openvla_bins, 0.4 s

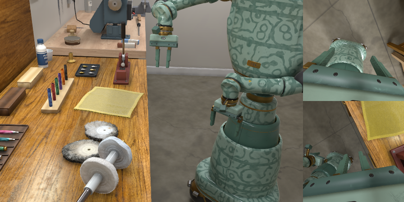R 46 -151 1231, -6 99 15, -97 -9 21, 31. L 316 118 1290, -5 89 45, -73 -34 60, 110. Camera 1343, 5 -89 -45

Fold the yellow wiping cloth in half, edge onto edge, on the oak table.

128 128 128 128 128 128 73 127 146 137 128 128 128 255
